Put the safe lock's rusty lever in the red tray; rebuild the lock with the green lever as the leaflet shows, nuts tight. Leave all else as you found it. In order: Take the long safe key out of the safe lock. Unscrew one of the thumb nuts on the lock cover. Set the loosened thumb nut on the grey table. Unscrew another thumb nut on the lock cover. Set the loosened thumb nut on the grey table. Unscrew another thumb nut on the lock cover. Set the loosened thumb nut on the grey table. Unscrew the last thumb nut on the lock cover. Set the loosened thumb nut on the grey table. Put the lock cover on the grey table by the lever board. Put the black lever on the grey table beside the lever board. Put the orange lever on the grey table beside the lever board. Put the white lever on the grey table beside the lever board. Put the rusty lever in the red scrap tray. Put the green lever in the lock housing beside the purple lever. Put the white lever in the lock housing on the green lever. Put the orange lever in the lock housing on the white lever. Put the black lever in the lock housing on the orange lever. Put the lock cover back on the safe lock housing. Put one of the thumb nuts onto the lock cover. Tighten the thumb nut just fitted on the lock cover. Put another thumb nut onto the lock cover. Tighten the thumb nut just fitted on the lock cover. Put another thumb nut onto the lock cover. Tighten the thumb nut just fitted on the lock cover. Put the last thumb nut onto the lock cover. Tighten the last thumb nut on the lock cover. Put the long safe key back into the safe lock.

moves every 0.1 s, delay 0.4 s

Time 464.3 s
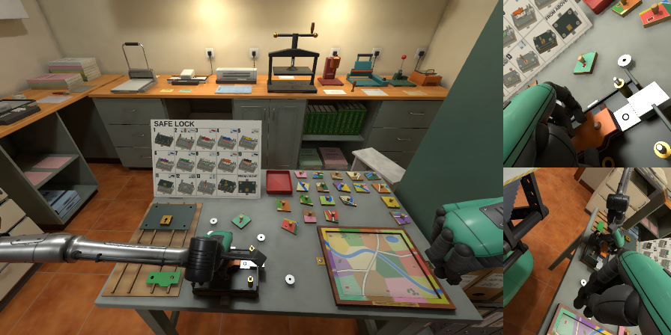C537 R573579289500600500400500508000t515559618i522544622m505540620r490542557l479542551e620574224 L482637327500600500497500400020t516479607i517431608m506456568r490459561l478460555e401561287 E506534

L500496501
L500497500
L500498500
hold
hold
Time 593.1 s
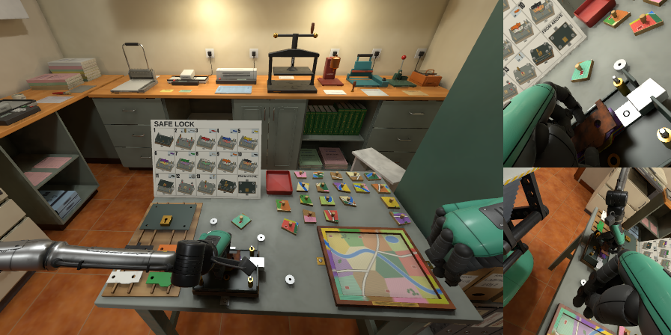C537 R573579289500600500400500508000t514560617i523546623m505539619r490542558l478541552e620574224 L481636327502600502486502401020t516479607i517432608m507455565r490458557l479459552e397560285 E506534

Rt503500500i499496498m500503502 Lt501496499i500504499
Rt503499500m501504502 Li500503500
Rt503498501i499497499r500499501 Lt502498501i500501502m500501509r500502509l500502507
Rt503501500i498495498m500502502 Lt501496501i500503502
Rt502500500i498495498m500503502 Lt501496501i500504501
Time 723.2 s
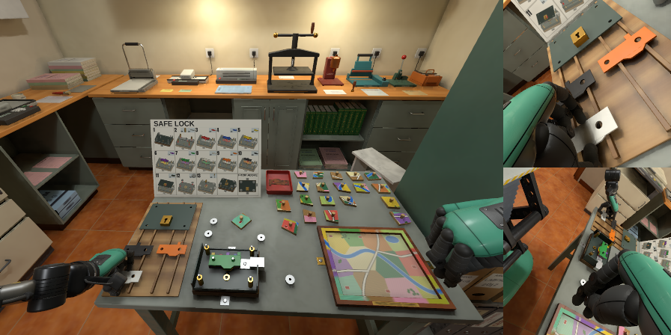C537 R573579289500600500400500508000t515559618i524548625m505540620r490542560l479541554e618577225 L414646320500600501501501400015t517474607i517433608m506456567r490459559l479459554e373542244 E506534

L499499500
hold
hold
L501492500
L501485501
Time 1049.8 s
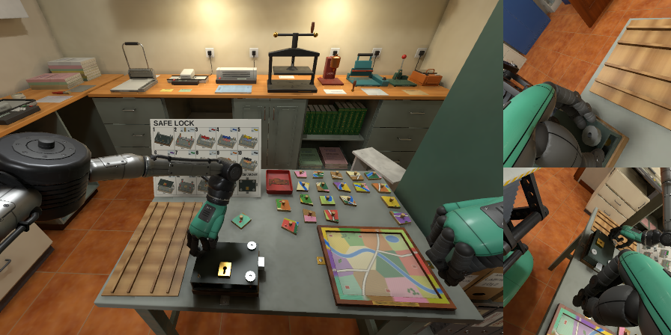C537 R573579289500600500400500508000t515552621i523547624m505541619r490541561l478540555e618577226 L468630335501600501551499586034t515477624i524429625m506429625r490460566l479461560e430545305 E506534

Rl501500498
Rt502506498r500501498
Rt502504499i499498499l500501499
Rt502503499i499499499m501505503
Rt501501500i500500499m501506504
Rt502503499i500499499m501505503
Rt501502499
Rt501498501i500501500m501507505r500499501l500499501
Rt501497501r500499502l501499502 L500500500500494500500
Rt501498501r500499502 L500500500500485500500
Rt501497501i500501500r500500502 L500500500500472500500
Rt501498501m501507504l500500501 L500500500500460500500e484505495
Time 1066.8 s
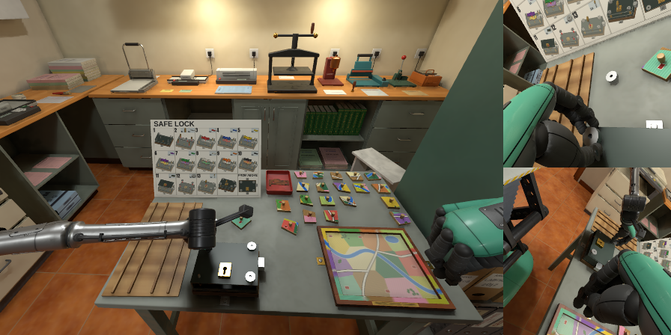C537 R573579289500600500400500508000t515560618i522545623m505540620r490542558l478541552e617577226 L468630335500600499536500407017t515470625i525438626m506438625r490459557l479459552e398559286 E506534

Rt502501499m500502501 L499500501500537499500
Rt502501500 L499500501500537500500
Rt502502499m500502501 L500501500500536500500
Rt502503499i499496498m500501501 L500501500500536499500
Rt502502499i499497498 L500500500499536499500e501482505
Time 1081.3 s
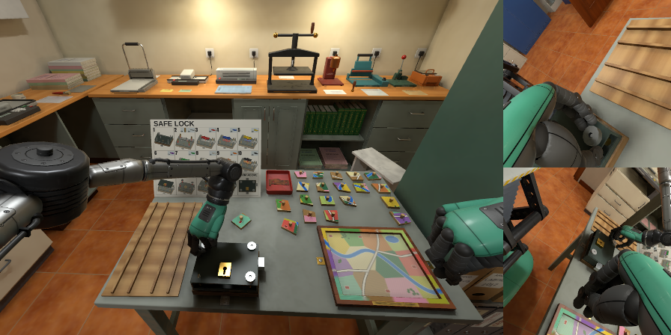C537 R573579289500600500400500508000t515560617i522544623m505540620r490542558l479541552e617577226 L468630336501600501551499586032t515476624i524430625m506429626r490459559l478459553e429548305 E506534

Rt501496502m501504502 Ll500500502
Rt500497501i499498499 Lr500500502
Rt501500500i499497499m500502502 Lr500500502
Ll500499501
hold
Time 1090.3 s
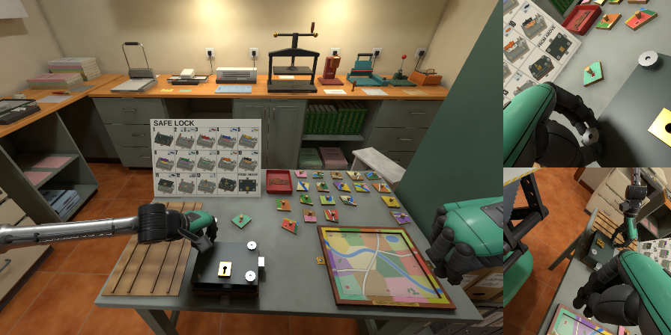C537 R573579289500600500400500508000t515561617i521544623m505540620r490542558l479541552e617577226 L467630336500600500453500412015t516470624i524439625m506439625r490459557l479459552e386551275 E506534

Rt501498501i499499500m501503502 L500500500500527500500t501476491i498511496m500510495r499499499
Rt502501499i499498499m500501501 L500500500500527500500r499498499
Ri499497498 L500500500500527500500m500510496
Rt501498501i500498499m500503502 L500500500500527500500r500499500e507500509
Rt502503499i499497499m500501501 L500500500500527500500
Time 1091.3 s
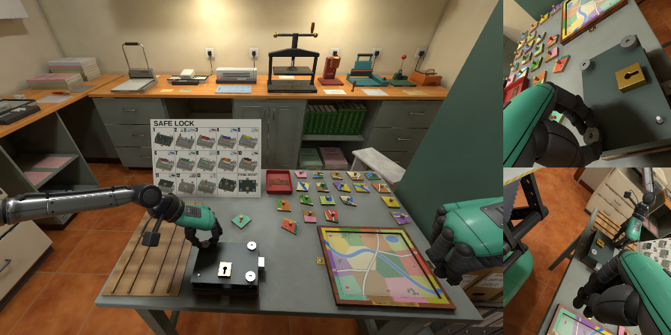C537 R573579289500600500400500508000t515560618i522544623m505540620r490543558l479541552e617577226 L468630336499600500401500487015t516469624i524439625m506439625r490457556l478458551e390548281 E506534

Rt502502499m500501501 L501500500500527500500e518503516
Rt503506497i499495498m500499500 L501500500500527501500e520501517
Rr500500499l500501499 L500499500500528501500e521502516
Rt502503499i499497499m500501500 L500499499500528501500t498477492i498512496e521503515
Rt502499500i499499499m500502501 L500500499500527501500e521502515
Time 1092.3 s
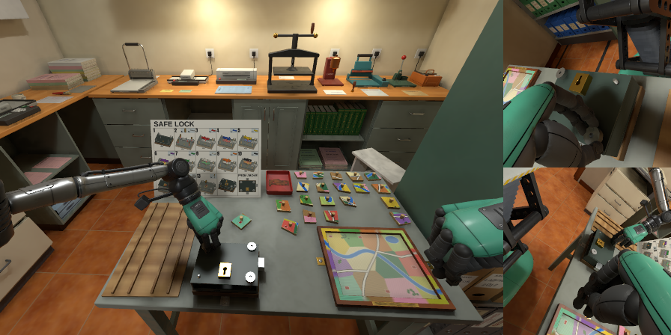C537 R573579289500600499400500508000t515560617i522543622m505540620r490543557l479542551e617578225 L468630336501600501434500575015t517469624i524439625m506439625r490457556l478458551e408553295 E506534

Rt502501499i498498499r500500499 L499500499500527501500t495477491e521497510
Rt502500500i499499499m500502501 L499500500500527501500e519497508
Rt502499501i499498499m500502501r500500501l500500501 L500500500500528500500e517498507
Rt502503498i499496498m500501500 L500500500500527500500t492478492e515498506
Rt502503499i499497499 L500500500500522501500
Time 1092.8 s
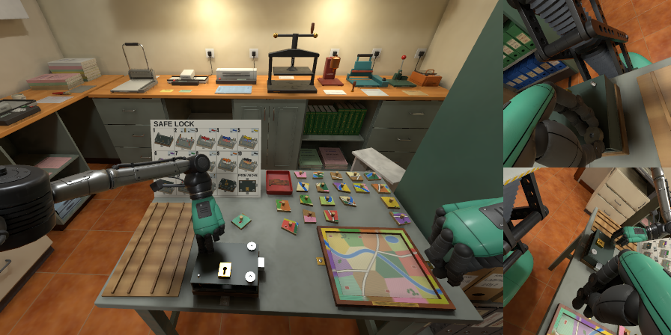C537 R573579289500600500400500508000t515561617i522544623m505540620r490543556l478542551e617578226 L468630336500600501477499597015t520468624i524438625m506439625r490457556l478458551e418553300 E506534

Rt502502500m500501501 L500500500500516501500
Rt502503499m500500501 L501500500500510500500t490478491
Rt502498501i499498499m501502502
Rt501495502i499500500m501504502l501499500
Rt501494503r500499501l501499501 Lt488479491m500511495
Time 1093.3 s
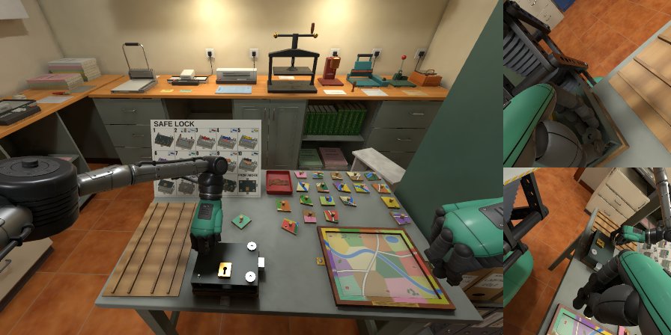C537 R573579289500600500400500508000t515561617i522544623m505541620r490543557l478542552e617578226 L468630336500600500518499598013t520468624i524440625m506439625r490457556l478458551e425552303 E506534

Rr500499502
Rt501497502i500498499l500500501
Rt501496502i500499499
hold
Rt501496501
Rt501499501i499498500m500502502
Rt501501499i499497499m500502501r500500499
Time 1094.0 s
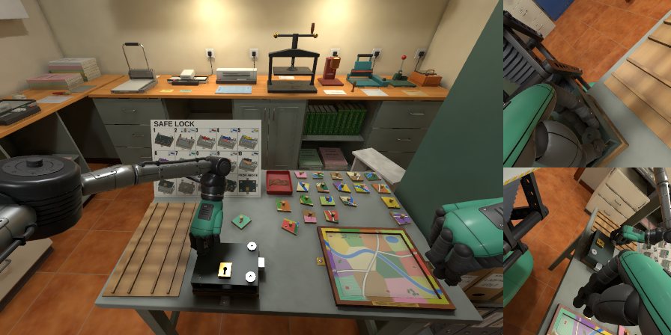C537 R573579289500600500400500508000t516560618i522545623m505541620r490542559l479541553e617578226 L468630336500600500522499598013t520467624i524440625m505438625r490457556l478458551e426552303 E506534

Rt501499501i499498499m500502502
Rt501494503i500499500m501505503
Rt501499501i499498499m500503502
Rt501496502i500499499m501504502
Rt501494503i500500499m501505503r500500501
Rt501497501i500499499m500504502
Rt501498501i499499500m500503502
Rt501500500i499498499m500502501
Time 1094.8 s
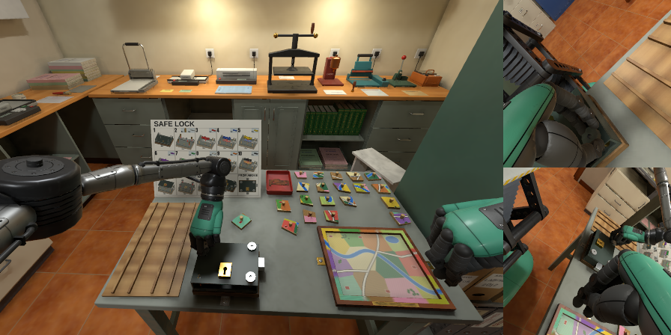C537 R573579289500600500400500508000t515560618i522545623m505541620r490542558l479541553e617578226 L468630336500600500522500598013t520467624i524440625m505438625r490457556l478458551e426552303 E506534

Rt501501499i499497499m500501501r500501499 L502500500500501500500i498509497m501512495
Rt501500500m500502501l500500499 L502500500500503500500
Rt502501499m500501501 L502499500500507500500
Rt502501500r500500499 L502499500500511500500
L502500500501514500500
Rt501500500i499498499m500502501 L502500500501515500500
Rt501498501i499499499m501503501 L502500500500514500500
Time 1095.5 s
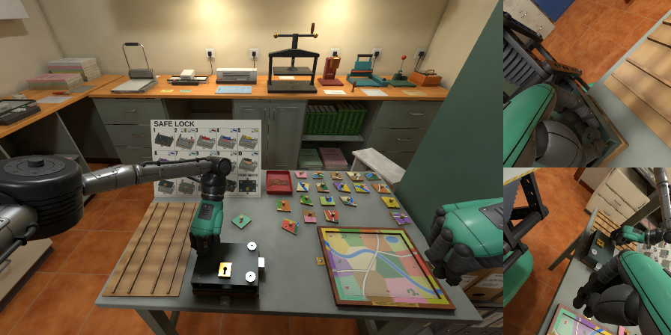C537 R573579289500600500400500508000t515560617i522544623m505541620r490542559l478541553e617578226 L468630336500600500524500597013t520467624i524440625m506438625r490457556l478458551e426552303 E506534

L502499500500512500500
Rt502501500i499497499m500502501 L502499500500509500500t493486496i499507498m500508497
Rt501502499i499497499m500501501 Lt497496499i500502499m500503499
Rt501500500i499497499m500502502 Lt499500500i500500499m500499500
Rt501499501i499498499 Lt498501500i499499500
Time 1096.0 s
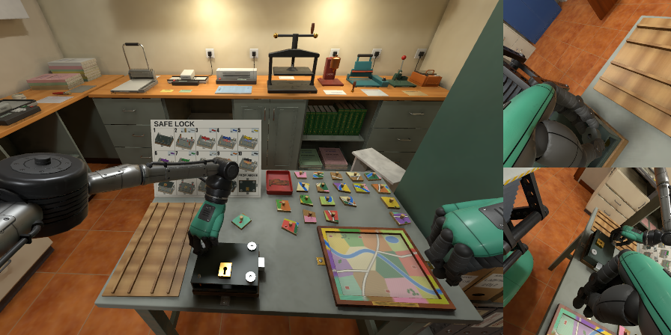C537 R573579289500600500400500508000t515560618i522544623m505541620r490542558l478541552e617578226 L468630336500600500546500589013t520467624i524440625m506438625r490457556l478458551e428552304 E506534

Rt501498501m500503502 Lt498502500i499499500m500498500
Rt501498501 Lt498502500i499499500m500498500
Rt502497501r500500501l500500501 Lt498506500i500494500m500494500r500501502l500501501
Rt502499500 Lt496508500i500491499m501491499r500502503l501502503
Rt502500500i499497499m500502502 Lt496506500m501494499r500502506l501502505
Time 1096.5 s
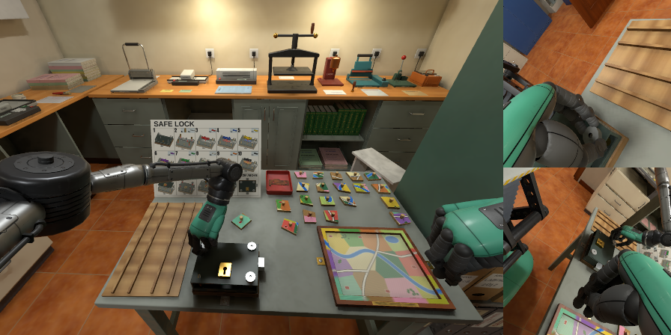C537 R573579289500600500400500508000t515560618i522545623m505540620r490542558l478541552e617578226 L468630336500600500551500586018t522469624i525437625m505436626r490457556l478458551e429551304 E506534

Rt502502499i499496498m500501501r500500499l501500500 Li499497500m501498500r500500504l500501504
Ri499497498m500502501l500500499 Lt498501500r500501503
Rt502500500i500498499m500503501l500500499 Lr500500502l500500502
Rt502502499i499497499m500502501 Li500501500r500500502
Rt502504498i499496498m500500501 Lr500500502l500500502
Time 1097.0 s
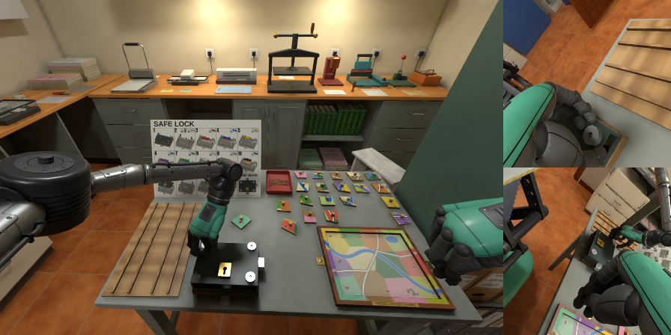C537 R573579289500600500400500508000t515560618i522544623m505540620r490542559l478541553e617578226 L468630336500600500551500586034t517477624i524428625m506428625r490459561l479461555e429551304 E506534

Rt502502499i499497498m500501501r500500499 Lt499500500r500500502l500500502
hold
Ri499498499 Lr500501501
Rt502504498i499497499m500501500l500501500 Lr500501501
Rm501500500r500501500l500501499
Rm500500501
Rt501500500i499498499m500502501
Rt500494503i500501500m500505503r500499501l501499501
Rt501498501i500499499m500504502
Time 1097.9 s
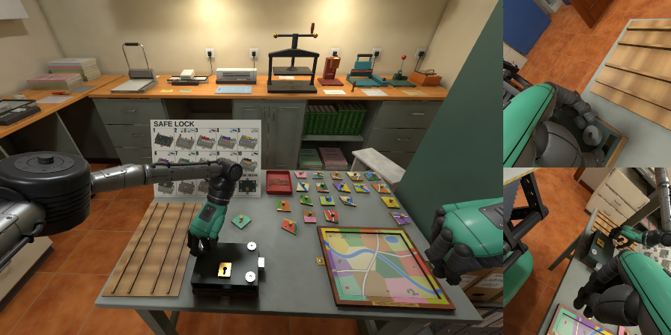C537 R573579289500600500400500508000t515561617i522544623m505540620r490542557l478541552e617578226 L468630336500600500551500586034t515478624i524428625m506428625r490460566l478461559e429551304 E506534

Rt502502499i499496499m500501501
Rt502504498i499496498
Rt502501500i499497499r500501499l500501500
Rt502498501i499498499m500503502
Rt502499501r499500500
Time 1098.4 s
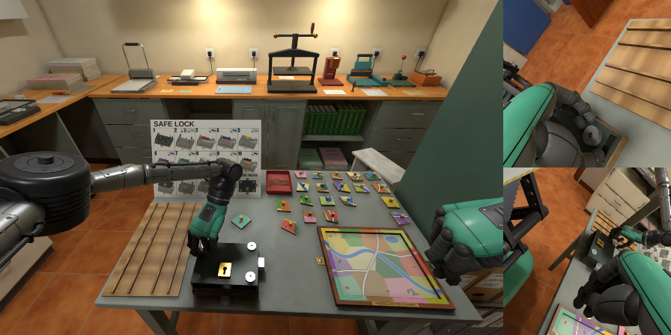C537 R573579289500600500400500508000t515561617i522544623m505540620r490542558l479541552e617578226 L468630336500600500551500586034t515478624i524428625m506428625r490460566l478461559e429551304 E506534

Rt501498501i499498499r500499501
Rl500499501
hold
Rt502499501
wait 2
Rt502497501i500498499
Rm501503502
hold
Rt501499501i499498499m500502501
Rt500498501i499499499m500503501
hold
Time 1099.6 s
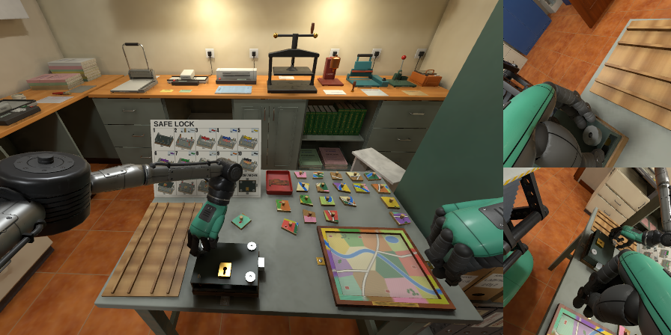C537 R573579289500600500400500508000t515560617i523544623m505541620r490542558l479541553e617578226 L468630336500600500551500586034t515478624i524428625m506428625r490460566l478461559e429551304 E506534

Rt501501500i499498499m500502501
Rt502505498i498496498m500499500r500501499l500501499
Rt502504498
Rt502500500i499497499m500501501
Rt502499501i500498500m500503502
Rt502499500m500503501
Rt502496501i500499499m501504502
Rt501495502i500498499r500499501l500499501
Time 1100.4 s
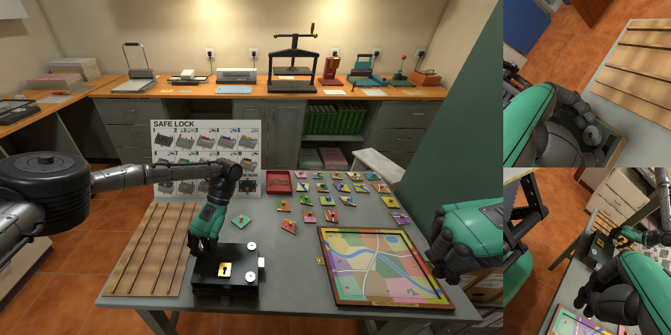C537 R573579289500600500400500508000t515561617i521544623m505540620r490543558l478542552e617578226 L468630336500600500551500586034t515478624i524428625m506428625r490460566l478461559e429551304 E506534

Rt502501500i499496498m500501501
Rt501503499r499500500l501500500
Rt501500500i499497499m500502501r500501499l500500499
Ri499498499m500502501
Rt501499501 L500499500
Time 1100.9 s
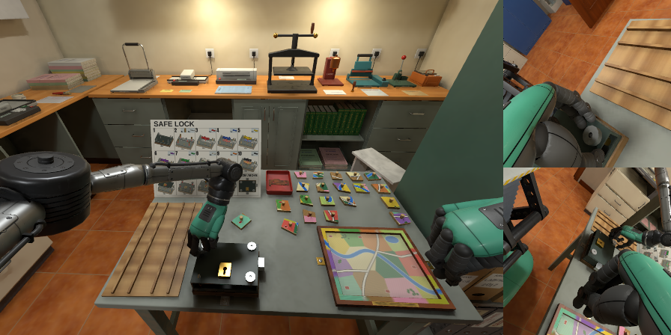C537 R573579289500600500400500508000t516560617i523544623m505540620r490542558l478541553e617578226 L468630336500600500551500586034t515478624i524428625m506428625r490460566l478461559e429551304 E506534

Rt502501500i499497498 L500497499500498500500
Rt502502499i499497498m500501501 L499495499500496500500t500501500e497495500
Rt502500500i499497499m500501501 L499494500500495500500
Rt502501499 L500494501500495500500
L500495501500495500500
Rt501499501i499498499m500502502 L500495500500495500500
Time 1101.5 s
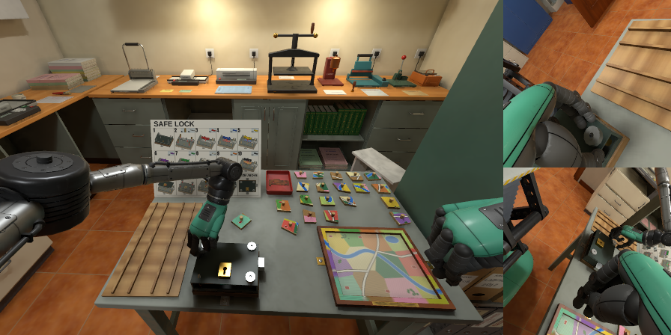C537 R573579289500600500400500508000t515561617i522544622m505541620r490543557l478541552e617578226 L468629336500600500548500588034t515478624i524428625m506428625r490460566l478461559e428551304 E506534

Rt502500500i499497498m500502501 L500495500500495500500
Rt502499501i499498499 L500495500500495500500
Rl501500501 L500495500500495500500
Rt502502500i499497499m500501501 L500495500500495500500
Rt502500500i499497499m500502501 L500496501500495500500
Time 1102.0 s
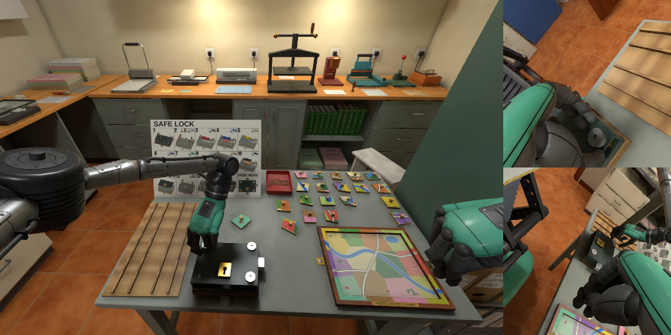C537 R573579289500600500400500508000t515561617i522544623m505540620r490543557l478541552e617578226 L468626336500600500540500592035t515478624i524428625m506428625r490460566l478461559e427550304 E506534

Rt501498501i499498499m501503502 L500497503500493500500
Rt501495502i499499499m501504502r500499501 L500498505500491499500
Rt501496502m501503502 L500498507500489499500
Rm500503502 L499498509500487500500
Rt501499500i499498499m500502501 L500499510500486500500
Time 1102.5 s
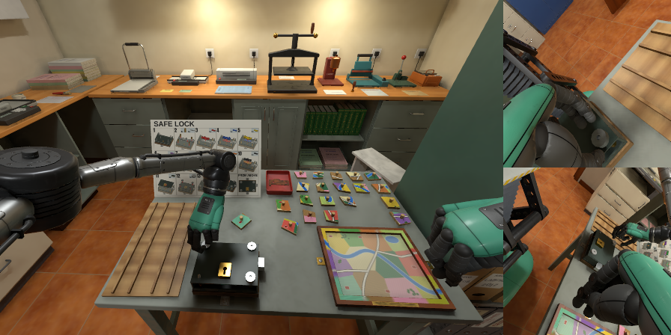C537 R573579289500600500400500508000t515561617i523545623m505541620r490543557l479541553e617578226 L468624337500600500530500595035t515478624i524428625m506428625r490460566l478461559e426549304 E506534

L500499510500486500500
Rt501501500i499497499m500501501 L500499510500486500500
Rt502504498i499496498m500500501r500501499l500500499 L500499510501486500500e502498501
Rt502502499m500501501l500501499 L499498510501486500500
Rt501498501i499499499m500503501 L499498510500486500500
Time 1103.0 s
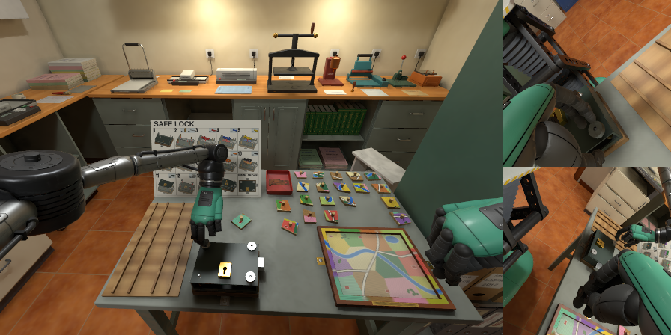C537 R573579289500600500400500508000t515561617i522544623m505541620r490542558l479541553e617578226 L468623341500600500507500600035t515478624i524428625m506428625r490460566l478461559e427551304 E506534

Rt501498501i499499500m500502501 L499499510500486500500
Rt502502499i499497499m500501500 L500499510500486500500
Rt502503498i499496498m501500500 L499499511500486500500
Rt502501500i499497499m500501501 L499499511500486500500
Rt501499500i499498499m500502501 L500498511501485500500
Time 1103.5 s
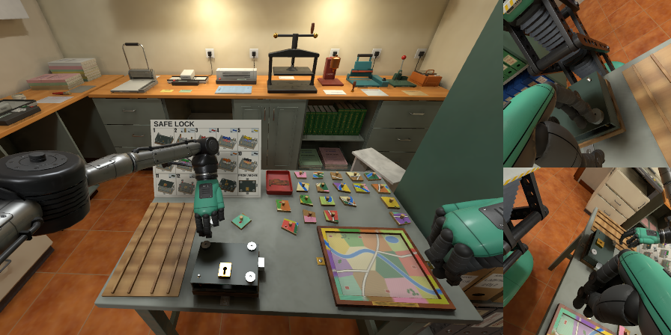C537 R573579289500600500400500508000t515561617i522544623m505541620r490543557l479542552e617578226 L468623347500600500481500598035t515478624i524428625m506428625r490460566l478461559e428551304 E506534

Rt500496502i499499500m500504503l500499501 L499499511501485500500
Rt501498501i499498499m500503502r499499501 L499501511500485499500
Rt502501499i499496498m500501501 L500503511500485499500
Rt502500500i499497498m500502501 L500504512500484500500
Rt502501500i499497499m500501501r500500499 L500503512500484500500
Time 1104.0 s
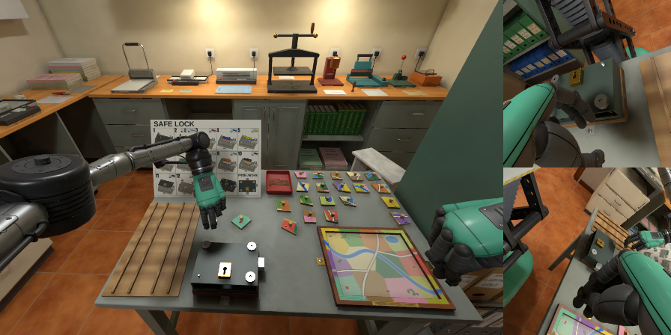C537 R573579289500600500400500508000t515561617i522545623m505540620r490543557l479541552e617578226 L468622353500600501456499590035t515478624i524428625m506428625r490460566l478461559e429552304 E506534

Rt502503499i499497499m500501500r500501499l500501499 L500503512501484500500
Rt502502499 L500504512501484500500
Rt501498501i499498499m500503502 L500504512500484500500
Rt501499501i499497499m500502502 L500503512500484500500
Rt502500500i499497498m500502501 L499503512501484500500e497499500
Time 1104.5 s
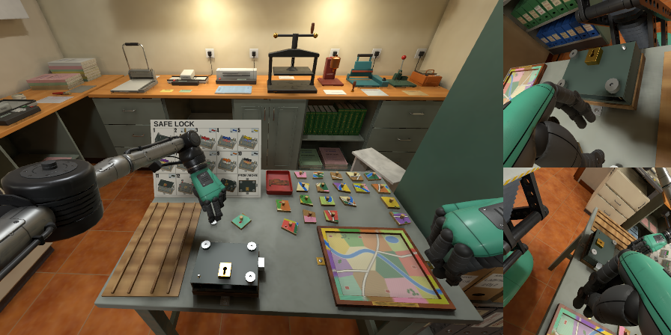C537 R573579289500600500400500508000t515561617i523545623m505540620r490542558l478541553e617578226 L468624359500600500432500573035t515478624i524428625m506428625r490460566l478461559e431555304 E506534

Rt502498501i499498499m500502501 L499504512501484500500e496499500
Rt501497501m501503501r500500501l501499501 L499504511500484500500
Rt502501500i498497499m500501501 L500506509500485500500
Rr500499500 L500509506501487500500
Rt501500500m500502501r500500499 L501513502501488500500
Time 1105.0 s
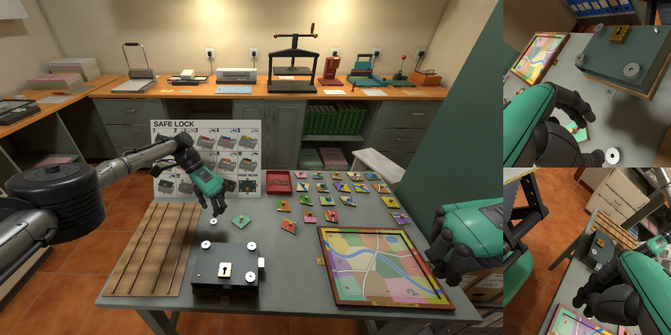C537 R573579289500600500400500508000t515561617i523544623m505541620r490543557l478542552e617578226 L467626366500600500413500550035t515478624i524428625m506428625r490460566l478461559e431555304 E506534

Rt502497501i500498499m501503502 L500515500500488500500
Rr500500501 L500515500500488499500
Rt502500500i499497498r500500501 L500515501501488499500
Rt501499501 L500514500501489500500
L499512500500491500500
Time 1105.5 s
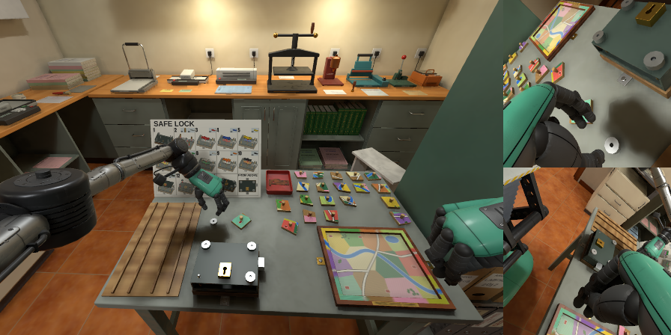C537 R573579289500600500400500508000t515561617i522545624m505540620r490542558l479541553e617577226 L467632368499600500404499527035t515478624i524428625m506428625r490460566l478461559e427558302 E506534

Rt501500500i499497499m500502501r500500499 L499510500500495500500
Rt501499500 L499509500
Ri499497499 L500510500500499500500
Rt502501500 L500511500
Rt502503499i499496498m500501501l500501499 L501510500
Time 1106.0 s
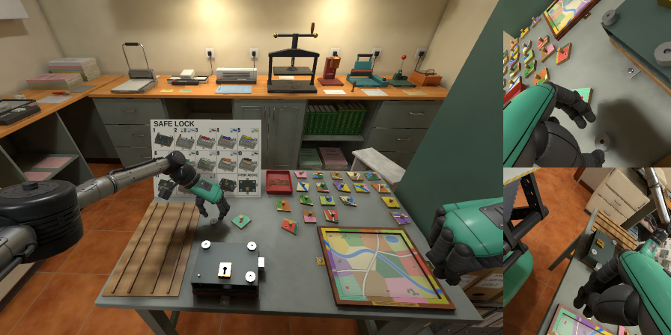C537 R573579289500600500400500508000t516561617i522545623m505540620r490542558l479541553e617578226 L467639369500600500401500510035t515478624i524428625m506428625r490460566l478461559e423561300 E506534

Rt502502499 L500508500
Rt502500501i499497499m500502502
Rt502500500m500502501 L500501499
Rt502498501i499498499m500503502
Rt501495502i500499499m501505502r500500501l500499501 L500500500
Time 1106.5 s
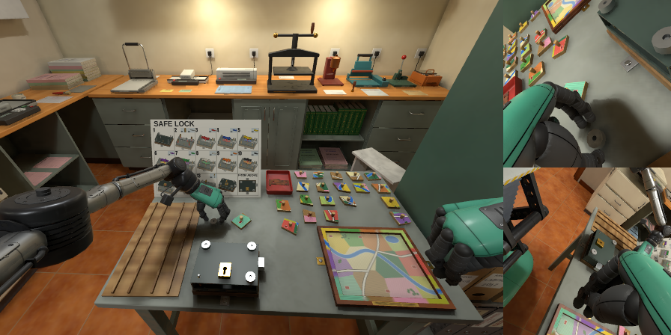C537 R573579289500600500400500508000t515561617i522544623m505540620r490542558l479541552e617577226 L467644368500600500400500509035t515478624i524428625m506428625r490460566l478461559e426564300 E506534

Rt502498501i499497499m501503502
Rt502501500i499496498m500502501
Rt501499500i499497498r500500499
Rt501497502i499498499m500504502r500500499
Rt502501500i499497499m500501501
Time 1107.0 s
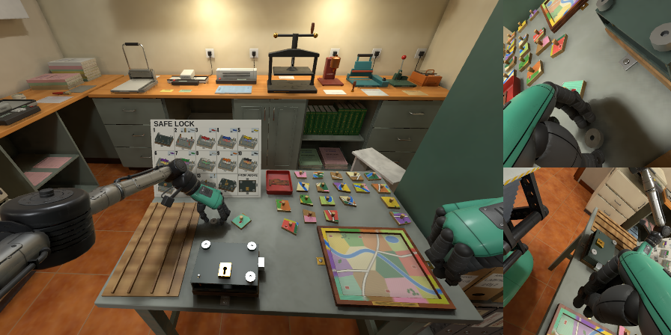C537 R573579289500600500400500508000t516560617i522545624m505541620r490542558l478541553e617577226 L467644368500600500400500509035t515478624i524428625m506428625r490460566l478461559e427564300 E506534

Rt502504498i498495498m500500501l500501499
Rt502499500i499496498m500502501
Rt501496502i499498499m501503502
Rt502499501i499498499m500503501l501500501
Rt502501500i499497499m500502501l501500500
Rt501499501i499497499m500503502
Rt502499500
Rt502497501i499497498
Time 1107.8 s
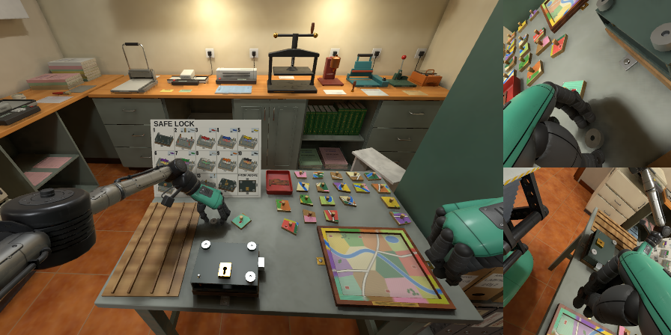C537 R573579289500600500400500508000t515561618i522545623m505540620r490542558l479541553e617577226 L467644368500600500400500509035t515478624i524428625m506428625r490460566l478461559e427564300 E506534

Rr500500501l500499501
Rt502501500i499496498m500502501
Rt502504498i499495498m500501500r500500499l499500500
Rl500501499
Rt502501500i499497499m500501501
Rt502501500
Rt502500500m500502501
Rt501497501i499498499m501503502
Rr500500501l500500501
Rt502500500i499497498m500502501
Rt501499501
Rt501500500m500502501
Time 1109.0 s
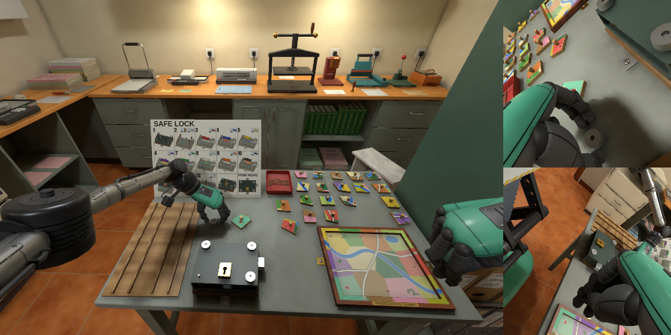C537 R573579289500600500400500508000t515561617i523545624m505541620r490542557l478541552e617577226 L467644368500600500400500509035t515478624i524428625m506428625r490460566l478461559e427564300 E506534

Rt502504498i498496498m500500501r500500499l500500499
hold
Rr500501499
Rt502501499i499497499m500501500
Rt502501500
hold
Rt502503499i499496498
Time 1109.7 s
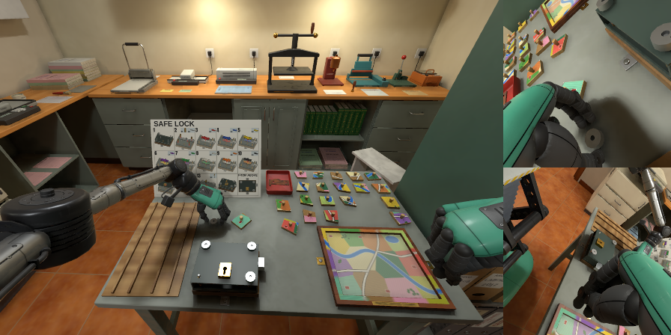C537 R573579289500600500400500508000t515561617i522544623m505540620r490543557l478541552e617577226 L467644368500600500400500509035t515478624i524428625m506428625r490460566l478461559e427564300 E506534

Rt502500500i499497499
Rt502499500m500502501
Rr500499501
Ri499496498
Rt502502499i499495497m500501501 Lt500499500
L499502499
Rt502504498m500500501r500501499
Rt502505498i498496498m500499500
Rt502504498
Rt502502499i499497499m500501500
Rt502501499
